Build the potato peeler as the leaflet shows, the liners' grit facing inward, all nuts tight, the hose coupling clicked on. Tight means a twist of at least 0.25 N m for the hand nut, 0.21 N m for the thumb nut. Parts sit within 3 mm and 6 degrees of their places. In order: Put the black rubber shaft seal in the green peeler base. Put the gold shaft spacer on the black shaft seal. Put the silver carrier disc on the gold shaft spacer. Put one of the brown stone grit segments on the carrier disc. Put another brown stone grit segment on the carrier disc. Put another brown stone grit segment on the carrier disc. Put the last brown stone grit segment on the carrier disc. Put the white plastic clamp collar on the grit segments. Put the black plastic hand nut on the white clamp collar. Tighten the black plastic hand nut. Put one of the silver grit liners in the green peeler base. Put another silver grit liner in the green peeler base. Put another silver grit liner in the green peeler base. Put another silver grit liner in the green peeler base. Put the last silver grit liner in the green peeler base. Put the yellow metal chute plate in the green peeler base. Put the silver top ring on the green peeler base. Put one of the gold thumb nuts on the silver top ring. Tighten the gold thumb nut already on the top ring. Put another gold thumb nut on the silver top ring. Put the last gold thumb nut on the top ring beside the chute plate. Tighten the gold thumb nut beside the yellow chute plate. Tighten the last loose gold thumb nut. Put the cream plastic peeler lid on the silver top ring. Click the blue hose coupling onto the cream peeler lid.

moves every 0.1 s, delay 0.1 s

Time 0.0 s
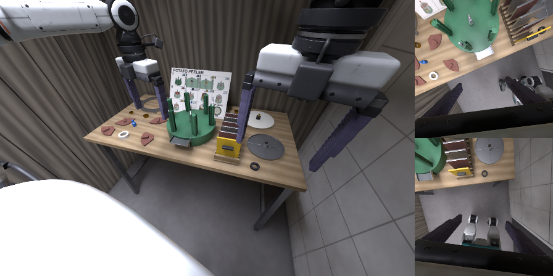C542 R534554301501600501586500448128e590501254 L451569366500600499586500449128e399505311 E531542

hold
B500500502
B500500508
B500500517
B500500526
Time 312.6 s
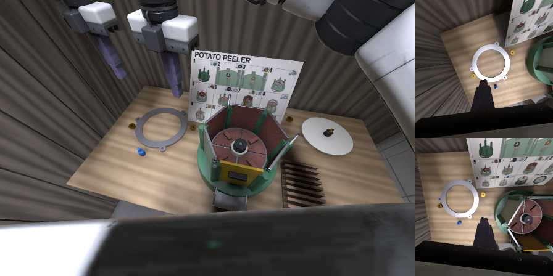C556 R480568336501600501591500459000e549513308 L433567359500600499591499459000e401517293 E497556

R496511503500501500540 L497510505500501500540
R494518505500502500540 L495518508500502500540
R492523506500503500540 L494524511500503500540
R489530508500504500538 L492531515500504500540
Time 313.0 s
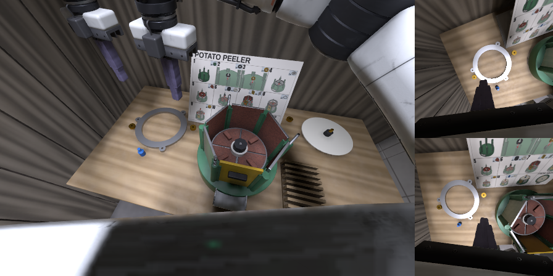C556 R478574337501600501590499456019e546517309 L431572362500600499590499457006e402521294 E497556

R488536510500505500500 L490537518501505500529e507514507
R486541511500505500500e484519499 L490540519501505500500e510515508
R486543510500505500500 L490541518500505501500
R488545508501504501500 L492543516500504501500
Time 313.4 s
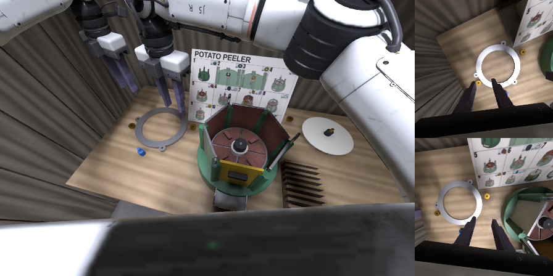C556 R472590341502600500587499450046e538525308 L427588370500600498587499450045e407528298 E497556

R490547506501503501500 L494545513501503500500
R493544504501502500500 L496543507501502500500
R495540502501501500500 L498540502501501500500
R498534502 L498535501
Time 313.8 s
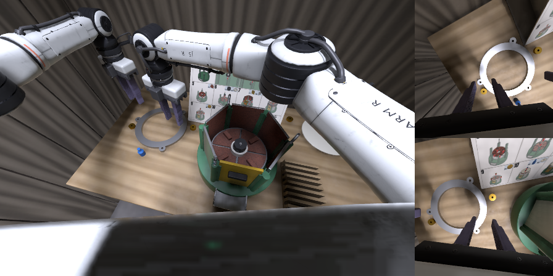C556 R469610343502600500584499446046e534536307 L425608374500600498585499447045e411538300 E497556

R500530501 L499531501
R501525500 L500526500
R500519500 L501521500
R500513500 L501514501e504503501
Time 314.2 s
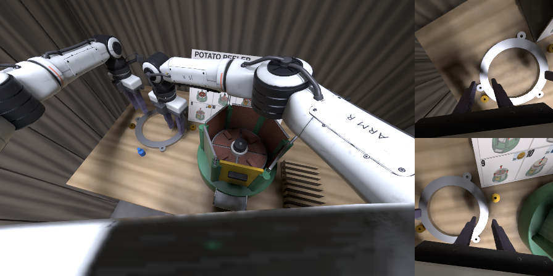C556 R468622344501600501584499446046e533542306 L424621374500600499585499447045e413544300 E497556

R500508500 L501509501
R500504500
hold
R500500500 L500500500
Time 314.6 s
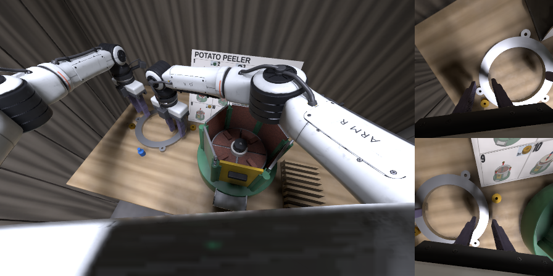C556 R468626344501600501584500446046e532544306 L425624374500600499585500447045e414544300 E497556

hold
hold
R500503500 L500504500
R501508499 L500508500
R500511500 L500511500
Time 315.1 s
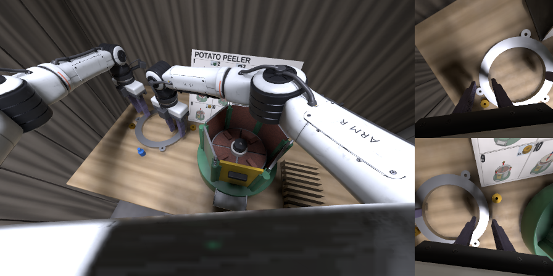C556 R468627344501600501584500446046e532544306 L425625374500600499585500447045e414545301 E497556

R500512501 L500512500
R500513501 L500513500
R500512501 L500512500
R500509501 L500508500
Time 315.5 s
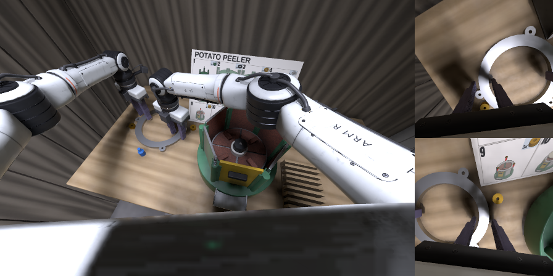C556 R469632344501600501584500446046e531548305 L425631374500600499585499447045e416548301 E497556

R500506500 L500505500
L500503500
hold
hold
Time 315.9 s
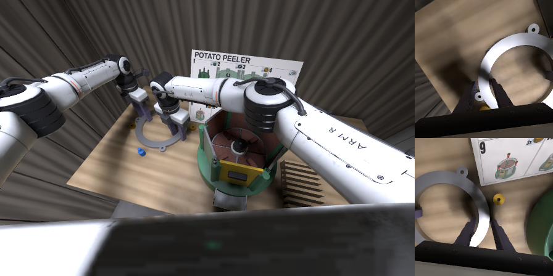C556 R468634344501600501584500446046e530548305 L425632375500600499585500447045e416549301 E497556

R500503500500500500460 L500503500500500500460
R500503500500500500460 L500503500500500500460
R500503500500500500460 L500503500500500500460
L500503500500500500462
R500503500500500500464
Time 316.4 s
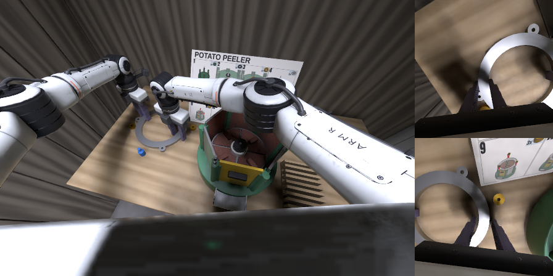C556 R468634344501600501584500446029e530548305 L425632375500600499585500447029e416549301 E497556

hold
hold
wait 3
R501501500 L500501500
R501499500 L500499500
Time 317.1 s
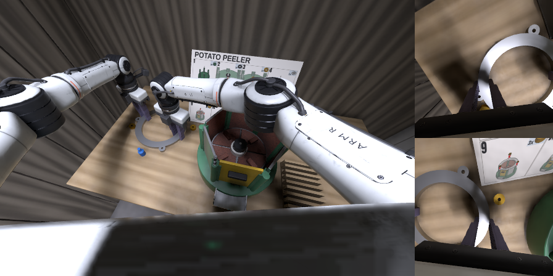C556 R468633344501600501585500447029e531548305 L425632375500600499585500447029e416549301 E497556

R501498500 L500498500
hold
R501497501 L500497499
R501496501 L500496499
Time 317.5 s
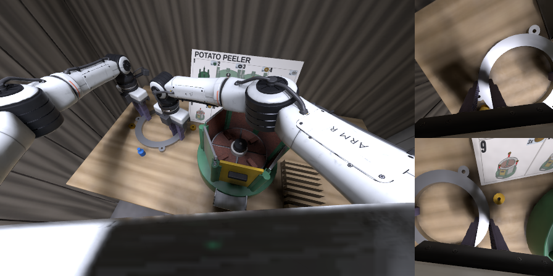C556 R468633344501600501585500447029e531548305 L425632374500600499585500447028e416549300 E497556

R501495501 L500495500
R501494501 L499495500
R501494501 L499494500
R501494501500501500500 L498494500
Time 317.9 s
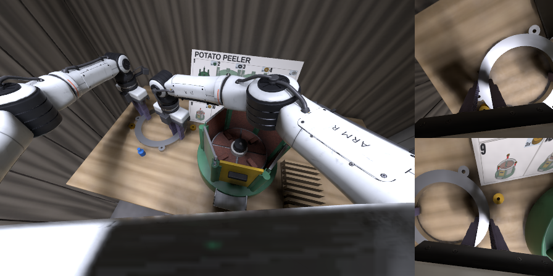C556 R469632344501600501585500447028e532547305 L425631374500600499585500447028e415548300 E497556

R501494501 L499494500
R501494501 L499494500
R501494501 L499494500
R501495501 L499495499
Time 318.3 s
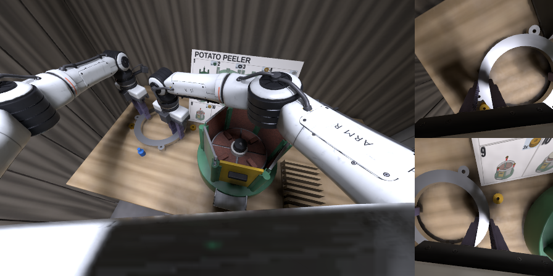C556 R469630344501600501585500447028e532546305 L425629374500600499585500447028e415547300 E497556

R501496501 L499496499
R501496501 L499496499
hold
hold
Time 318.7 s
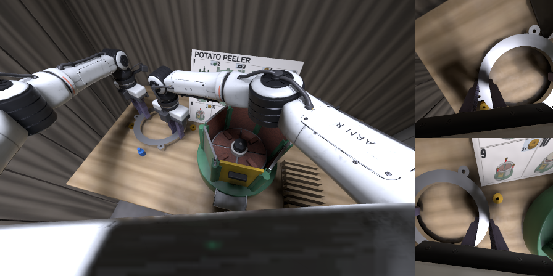C556 R469629344501600501585500447028e532545306 L425628374500600499585500447028e414547300 E497556

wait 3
L500498498
R503498500500500500500 L500498496500500500500
R504498500500499500500 L500498494500499500500
R504498500500499500500 L500499494500498500500
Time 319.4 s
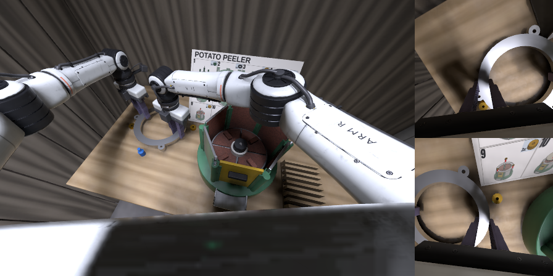C556 R469629343501600501586500449028e533545306 L425628373500600499586500449028e412546299 E497556

R504498501500499499500 L500499494
R504498501500499500500 L501499494500499500500
R505498500500498500500 L501498493500498500500
R504498500 L500498493
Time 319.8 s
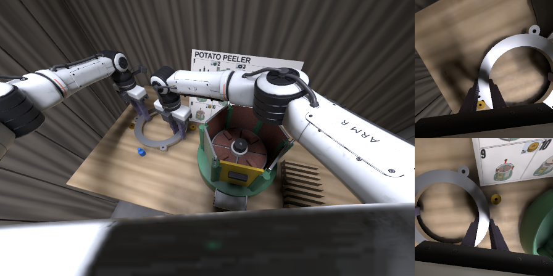C556 R471629343501600500588500452028e535545307 L426628371500600499588500453028e409546298 E497556

R503498500500499500500 L500499493499499500500
R504498501500498500500 L501499493499498500500
R504498501 L501499493
R504498500501499500500 L501498494500499500500
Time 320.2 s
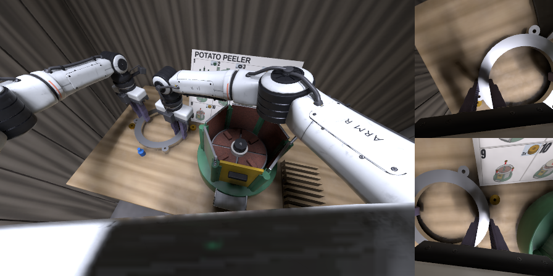C556 R472629342501600500590499456028e537545308 L426628368500600499590500456028e406546297 E497556

R504497500501499500500 L500498494500499500500
R503497501501498500500e504502502 L500499494500498500500
R503498501501498500500 L500499493499498500500e495496498
R503498500500498500500 L500499493499498501500
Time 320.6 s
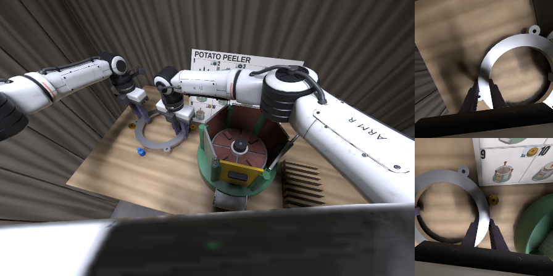C556 R474629342501600500591499459028e539545308 L426628366500600499592499460028e403545295 E497556

R503498500 L501498494
R504499500501499500500 L501499494500499500500
R504498501501498500500 L501499494500498500500
R503498502501498500500 L501498494500498500500
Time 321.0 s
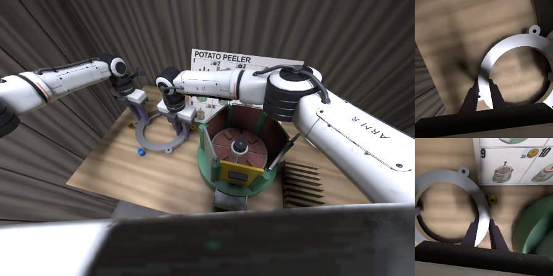C556 R475629341501600501593499463028e541545309 L427628364500600499593500464028e401544294 E497556

R503498501501499500500 L501498494499499500500
R504498500500499500500 L501499493499499500500
R504498501500498500500 L501499493499498500500
R504499501501498500500 L501499494500498500500
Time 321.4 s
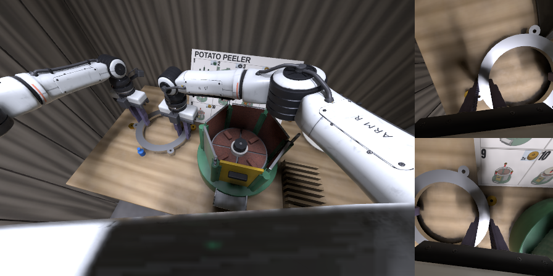C556 R476629341501600500594499467028e543545309 L427627361500600499595500467028e399544293 E497556

R504499501501499500500 L502499494500499500500
R504498501501499500500 L502499494500499500500
R504498501500499500500 L502499494499499500500
R504498501500499500500 L502499494499499500500
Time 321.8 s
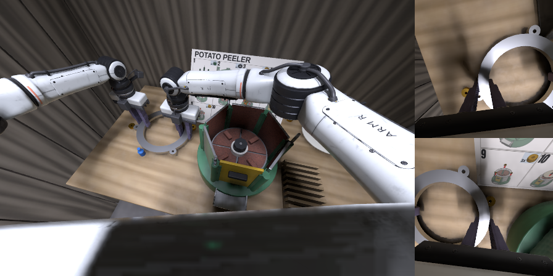C556 R478629341501600501596499471028e545545310 L428628359500600499596500471028e398544292 E497556

R504498502501498500500 L502498494500498500500
R504498502501498500500 L502498494500498500500
R504498501500499500500 L502498494500499500500
R504498501500499500500 L503499494499499500500
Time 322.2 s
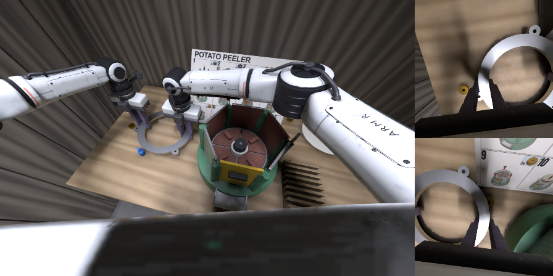C556 R479629341500600501597500475028e546544310 L429627357500600499597500475028e396544291 E497556

R504498501501499499500 L503499494499499500500
R503498501501499499500 L502499494500499500500
R504498501501498500500 L502499494500498500500
R504497501500498500500 L502498494499498500500
